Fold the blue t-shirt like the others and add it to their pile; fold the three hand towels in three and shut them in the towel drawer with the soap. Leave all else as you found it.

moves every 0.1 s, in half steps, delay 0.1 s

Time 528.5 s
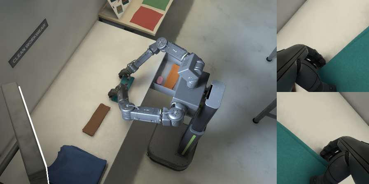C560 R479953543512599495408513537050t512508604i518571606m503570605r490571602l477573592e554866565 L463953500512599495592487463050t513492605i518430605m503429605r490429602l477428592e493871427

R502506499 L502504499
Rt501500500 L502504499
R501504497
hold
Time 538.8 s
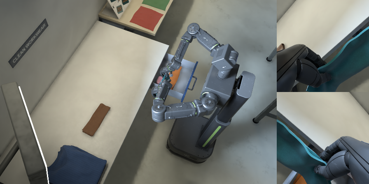C560 R564933540520598491410522539004t514529604i519546606m503545605r489540603l477541592e612855591 L547933498520598492590478462003t514470604i519454606m503454606r489462602l477460592e542857421

B495433499
B495433499
B495435499
B495438499
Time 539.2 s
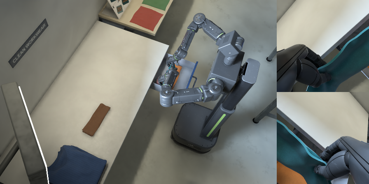C560 R577933566520598491410522539004t514529604i519546606m503545605r489540603l477541592e625855617 L561932525520598491590478462003t514470604i519454606m503454606r489462602l477460592e554857447

B496442499
B496448500
B497455500
B497463499
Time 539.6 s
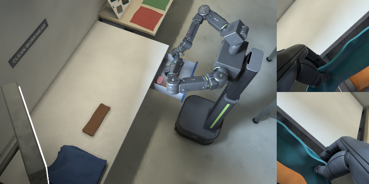C560 R589933588520598491410522539004t514529604i519546606m503545605r489540603l477541592e637855640 L572932547520598491590478462003t514470604i519454606m503454606r489462602l477460592e566857469

B498471499
B499481500
B499491500
hold
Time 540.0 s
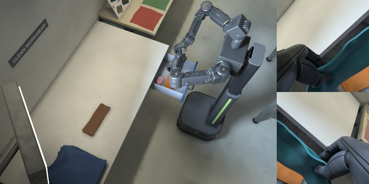C560 R594933598520598490410522539004t514529604i519546606m503545605r489540603l477541592e643855651 L577932557520598491590478462003t514470604i519454606m503454606r489462602l477460592e572857481

hold
hold
hold
hold
